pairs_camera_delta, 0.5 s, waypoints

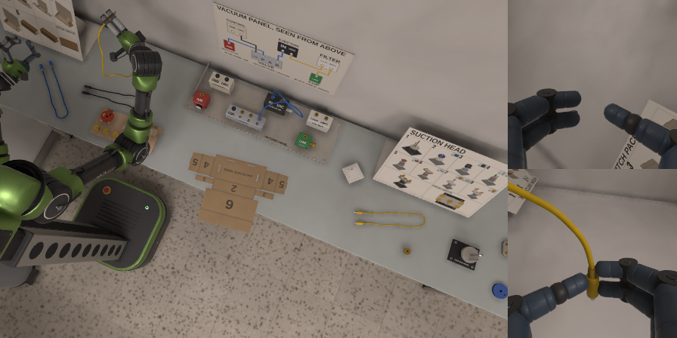R -467 -491 1109, -65 -76 -2, -1 3 -100, 6, tips 0 -12 127, 12 11 130, -12 11 130. L -833 -470 1251, 47 -81 -34, 45 -11 89, 23, tips 0 20 130, 12 -19 130, -12 -19 131. Base. Camera 1438, 0 -23 -97

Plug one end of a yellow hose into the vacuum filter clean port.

R: position x=+15 y=+53 z=-151 rotation rx=+11.1 ry=-32.6 rz=+7.9 grip=-6 thumb thumb_x=+0 thumb_y=+8 thumb_z=-4 index index_x=+0 index_y=-6 index_z=-3 middle middle_x=+0 middle_y=-7 middle_z=-3 | L: position x=+0 y=+0 z=+0 grip=+1 thumb thumb_x=+0 thumb_y=+0 thumb_z=+0 index index_x=+0 index_y=+0 index_z=+0 middle middle_x=+0 middle_y=-1 middle_z=+0 | base forward=+0 left=+0 turn_left=+0.0
